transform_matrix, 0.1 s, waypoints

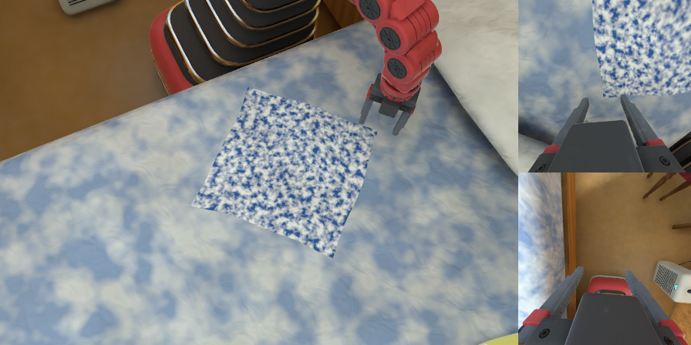R 640 101 780, 0 0 -100, 0 -100 0, 80. L -43 648 678, 0 0 -100, 68 -73 0, 60. Camera 419 997 1617, -19 -35 -92, -90 43 2
right matrix: 1.000 0.000 -0.002 0.640 0.000 -1.000 -0.001 0.101 -0.002 0.001 -1.000 0.780; gripper: 0.080
left matrix: 0.735 0.678 -0.002 -0.043 0.678 -0.735 0.002 0.648 0.000 -0.003 -1.000 0.678; gripper: 0.060

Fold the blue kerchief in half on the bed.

right matrix: 1.000 0.000 -0.001 0.640 0.000 -1.000 0.000 0.102 -0.001 0.000 -1.000 0.779
left matrix: 0.735 0.679 -0.002 -0.050 0.679 -0.735 0.002 0.637 0.000 -0.002 -1.000 0.661; gripper: 0.029
